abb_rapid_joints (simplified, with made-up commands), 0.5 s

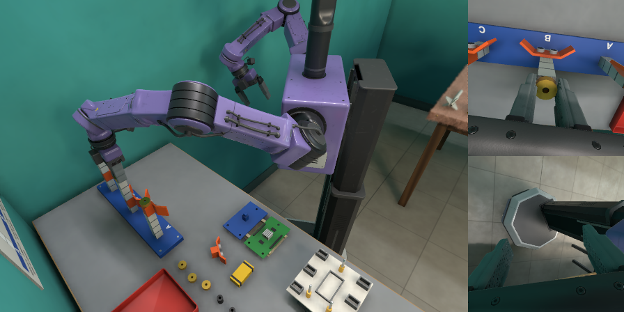R joints 151 59 36 136 -10 -108 10, 254 -222 192, -49 -1 -87, -86 16 48, 94. L joints 131 26 27 72 -16 -84 95, 602 293 185, 0 0 -100, -82 57 0, 27. Torso joints 715. Base. Camera 86 804 758, 21 -74 -64, -97 -22 -6
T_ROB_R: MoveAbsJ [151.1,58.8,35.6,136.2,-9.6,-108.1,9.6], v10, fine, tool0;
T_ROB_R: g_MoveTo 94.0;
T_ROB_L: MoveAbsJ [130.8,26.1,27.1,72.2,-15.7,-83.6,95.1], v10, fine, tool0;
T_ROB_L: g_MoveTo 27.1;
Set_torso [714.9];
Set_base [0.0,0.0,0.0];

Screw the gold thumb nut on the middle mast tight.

T_ROB_R: MoveAbsJ [151.1,58.7,35.7,135.9,-9.4,-108.2,9.5], v10, fine, tool0;
T_ROB_L: MoveAbsJ [123.6,34.4,43.7,71.3,-27.6,-92.3,28.9], v150, fine, tool0;
T_ROB_L: g_MoveTo 0.1;
Set_torso [713.7];
